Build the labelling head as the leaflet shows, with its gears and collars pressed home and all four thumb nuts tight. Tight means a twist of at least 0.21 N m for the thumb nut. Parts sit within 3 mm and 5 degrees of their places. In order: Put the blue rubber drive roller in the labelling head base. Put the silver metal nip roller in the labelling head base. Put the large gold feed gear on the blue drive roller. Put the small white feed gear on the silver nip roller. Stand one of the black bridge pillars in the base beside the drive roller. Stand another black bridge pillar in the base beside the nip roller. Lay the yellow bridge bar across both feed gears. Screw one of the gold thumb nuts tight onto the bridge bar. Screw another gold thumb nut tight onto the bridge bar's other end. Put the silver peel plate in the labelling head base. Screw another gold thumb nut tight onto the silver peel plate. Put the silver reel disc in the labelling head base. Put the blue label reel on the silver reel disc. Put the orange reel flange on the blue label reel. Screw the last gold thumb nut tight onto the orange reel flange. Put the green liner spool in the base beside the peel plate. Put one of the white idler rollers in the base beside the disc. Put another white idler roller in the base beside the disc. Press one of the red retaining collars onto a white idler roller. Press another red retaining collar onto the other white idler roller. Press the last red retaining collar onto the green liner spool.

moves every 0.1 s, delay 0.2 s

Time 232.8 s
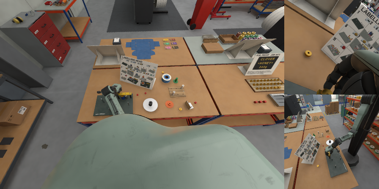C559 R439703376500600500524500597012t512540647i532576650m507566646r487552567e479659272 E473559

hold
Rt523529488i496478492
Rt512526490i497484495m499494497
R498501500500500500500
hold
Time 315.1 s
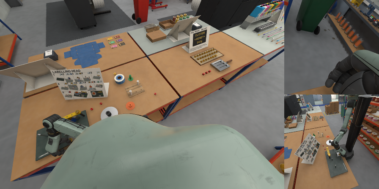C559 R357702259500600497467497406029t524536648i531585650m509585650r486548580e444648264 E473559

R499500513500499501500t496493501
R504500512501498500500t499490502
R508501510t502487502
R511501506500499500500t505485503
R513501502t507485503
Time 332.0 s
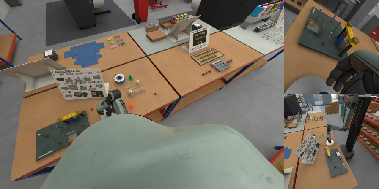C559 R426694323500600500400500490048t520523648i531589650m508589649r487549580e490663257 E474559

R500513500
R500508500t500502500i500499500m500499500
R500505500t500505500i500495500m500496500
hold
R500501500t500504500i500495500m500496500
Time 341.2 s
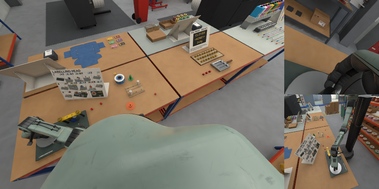C559 R310696278500600501400500490033t520528649i531580650m508581650r487551568e423631264 E474559

R501480500t500496500i500505500m500505500r500500501
R500475500t500494500i499509499m500509499r500498505
R500479500t500496500i499507500m500507500r500499506
R500486500r500499506
R500493500r500499506
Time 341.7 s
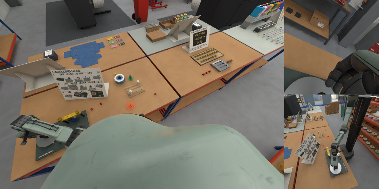C559 R310686278499600501400500490045t520523648i531587650m508588650r487550571e423631264 E474559

Rr500499505
Rr500499504
hold
hold
hold
R501492500t500497500i500504500m500503500
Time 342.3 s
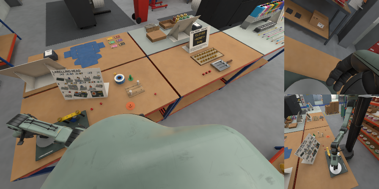C559 R310684278500600501400500490048t520522648i530589650m508589650r487548579e423631264 E474559

R502483501500501500500t500493500i500507500m500507500
R506472504500503500500t500490500i500510500m500510500
R512464508500504500500t500489500i500511500m500511500
R523466516500505499500t500489500i500511500m500511500
R533474524500506499500t500489500i500511500m500511500
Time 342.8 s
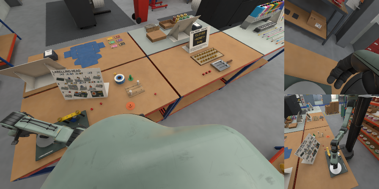C559 R312674279499600501400499493064t520515649i530598650m508598650r487548579e424632264 E474559

R543488531500506499500t500489500i500511500m500511500
R549499536500507499500t500489500i500511500m500511500
R552505538500508499500t500489500i500509500m500511500
R552507538500508499500t500489499i500510499m500511499
R552508538499509498500t500492499i500507499m500508500
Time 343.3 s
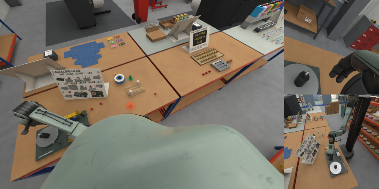C559 R333665294499600501400499506100t519497649i531616650m509616650r487548579e436641268 E474559

R552509538499509498500i500505499
R552509538500509499500
R552508538500510499500
R551508538500510499500
R551508538500510498500
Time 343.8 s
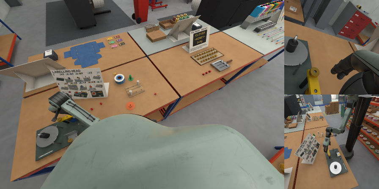C559 R362670315499600500403499523115t519487648i531626649m509625650r487548579e455652271 E474559

R552509539500510498500
R552509539500510499500
R552508539500510499500
R551508538500510499500
R551508539501510499500
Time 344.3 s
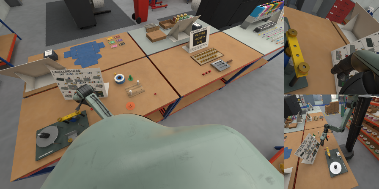C559 R391674336500600500409500541115t519487648i531626649m509625650r487548579e471657272 E474559

R550508540501511499500
R548508542500511499500
R546508544500510499500
R542508548501509499500
R538508552501509499500
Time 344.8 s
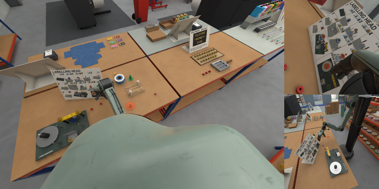C559 R418678358500600499419500558115t519487648i531626649m509625650r487548579e480658275 E474559

R532507555501510499500
R525507558501509500500
R517507561501508500500
R511506562501508499500
R505506556501507499500
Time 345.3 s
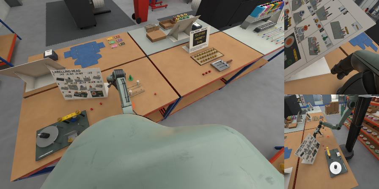C559 R436682388500600499430500571115t519487648i531626649m509625650r487548579e483653289 E474559

R502507550502506500500
R501509544502506500500
R501512537502505500500
R501516533502504500500
R500516525
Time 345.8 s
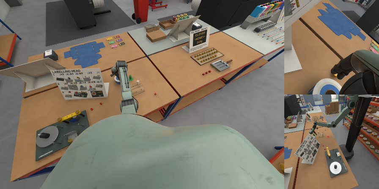C559 R439687416500600499439501579115t519487648i531626649m509625650r487548579e481639311 E474559

R500514514501502500500
R500510505
R499505501
hold
R499500500501500500500
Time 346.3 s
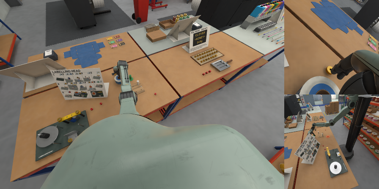C559 R440694425500600499442501581115t519487648i531626649m509625650r487548579e479630320 E474559

hold
hold
hold
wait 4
R500503499
R499507499
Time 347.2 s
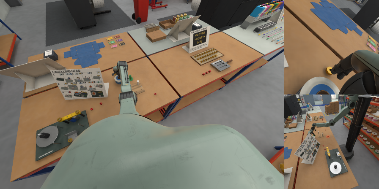C559 R439694425500600500442500581115t519487648i531626649m509625650r487548579e479630320 E474559

R499511500
R500513500
R500511500
R500507500t500501501i500498501m500499500
R500504500t500504501i500495501m500495500
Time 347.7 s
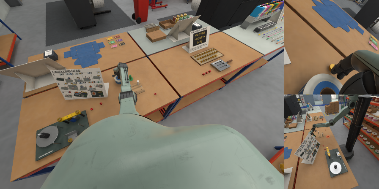C559 R439700425500600500442500581115t519487648i531626649m509625650r487548579e479630320 E474559

Rt500505501
R500501500t500505501i500495500
R500501500t500499500i500496500m500496500
Ri500496500m500496500
R500501500i500501500m500496500
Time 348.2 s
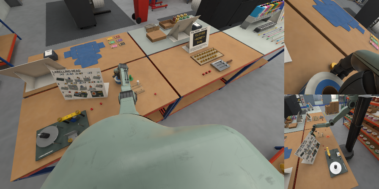C559 R439701425500600500442500581110t519490648i531619650m509621650r487548579e479629321 E474559

Rt500504501i500498501m500499500
Rt500516503i500492501m500494500r500500498
Rt500527504i499486502m499488500r500500496
Rt500528504i499485502m499486500
Rt500528503i499483501m500484499r500500497
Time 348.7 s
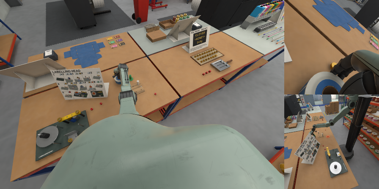C559 R439702425500600500442500581105t519493649i531617650m508618650r487549578e479629321 E474559

Rt501528503r500500497
Rr500500497
Rm500485500r500501497
Rr500501497
hold
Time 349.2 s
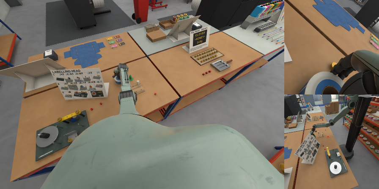C559 R439702425500600500442500581104t519493649i531616650m508617650r487549573e479629321 E474559

R500497500r500501497
R500495500
R500491500
R500487500r500502498
R500480500
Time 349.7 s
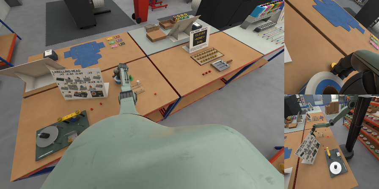C559 R439701425500600500442500581104t520493649i531616650m508617650r487550569e479630320 E474559

R500471498
R500459495
R500451491500499500500
R499451484
R499456477499499500500
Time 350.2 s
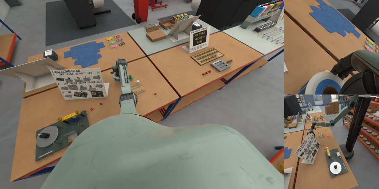C559 R439685423500600501442500581104t520493649i531616650m508617650r487552567e479632318 E474559

R499463470
R498471463499499500500
R497479456
R496487449499499500500
R495494443
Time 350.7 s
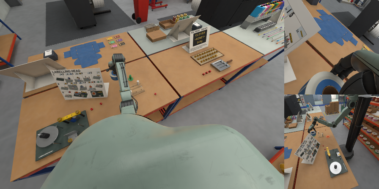C559 R438665407500600501441499580104t520493649i531616650m508617650r487552567e480640309 E474559

R488498439498498500500
R481499439
R473500441
R465500444498498499500
R460500448
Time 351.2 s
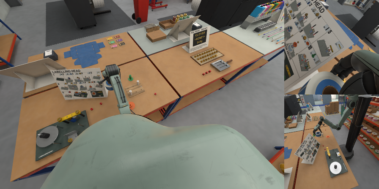C559 R432662376499600501439499579104t520493649i531616650m508617650r487552567e480653289 E474559

R456500451499499500500
R452500455499498500500
R450499458t500527503i498484502
R448499460499498501500
R448499461
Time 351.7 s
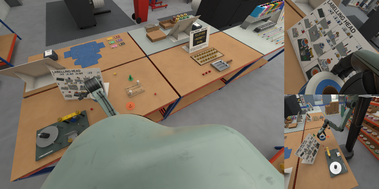C559 R408663349501600501437500578104t520493649i531616650m508617650r487552567e474657275 E474559

R448499461
R449498461500498500500
R449498462
R448498462500498501500
R448499462
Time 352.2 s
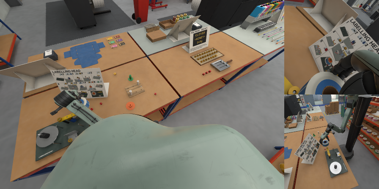C559 R378663327501600500435500576104t519493649i530616650m508617650r487552567e462655269 E474559

R449499461
R449498461499499501500
R448498462500498501500
R448498463500498501500
R448498462
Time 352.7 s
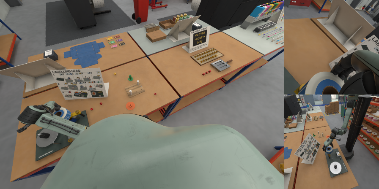C559 R349663306501600500434500575104t519493649i530616650m508617650r487552567e445649264 E474559

R448499463500499501500
R448501463
R453506467500499501500
R461512472
R474515482
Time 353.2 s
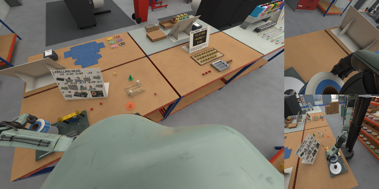C559 R320664285501600500432501574104t519493649i530616650m508617650r487552567e426635256 E473559

R488514492
R497509499t499527503m501485500
R500503502
R501500502
R501499501500499501500
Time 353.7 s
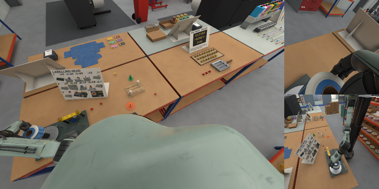C559 R310671278501600500432500573104t519493649i531616650m508617650r487552567e418628252 E474559

R500499500
hold
hold
R501501500
R501505499
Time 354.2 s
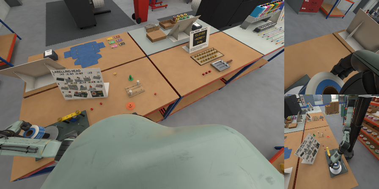C559 R310672278500600500431500573104t518493649i531616650m508617650r487552567e419628252 E474559

R500511499
R500516499t501526503i498483501
R501518500
R501516500
R501512500
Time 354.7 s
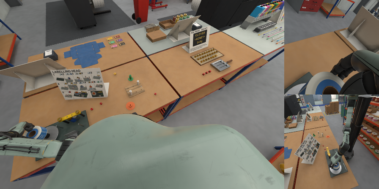C559 R309678277500600500431500573104t518493649i531615650m508616650r487552567e419629252 E474559

R501507500
R500504500
R500503500
hold
hold
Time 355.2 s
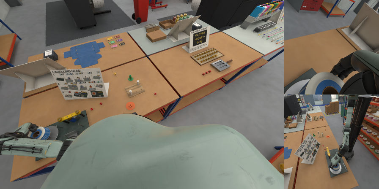C559 R309684277500600500431500573104t518492649i531615650m508616650r487552567e420629252 E474559

hold
Rt502527504i498485502
hold
hold
hold
R501503500
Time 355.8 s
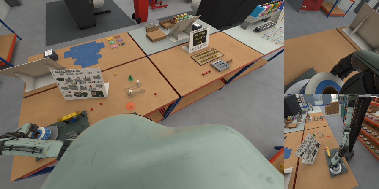C559 R310684277500600500431500573104t519492649i530615650m508616650r487552567e420630252 E474559

R500508500
R500515499500500499500
R500518499
R500516500500500499500
R500509500
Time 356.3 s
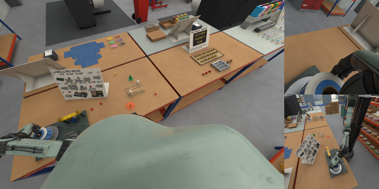C559 R309690277501600500431500573104t519492649i530615650m508616650r487552567e419629252 E473559

R500504500
hold
R500499500
hold
hold
Rt501520503i499488501m500489500
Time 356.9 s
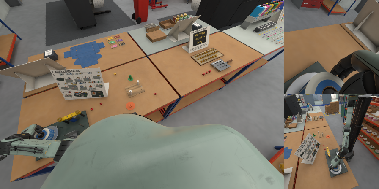C559 R309694277502600500431501573104t519492649i530615650m508616650r487552567e418628252 E474559

Rt500507501i500496500m500496500
Rt500499500i500501500m500501500
R501497499
R501493499i500501500m500501500
R501490500t501500500i500501500m500501500
R501483500t500498499i500502501m500503500
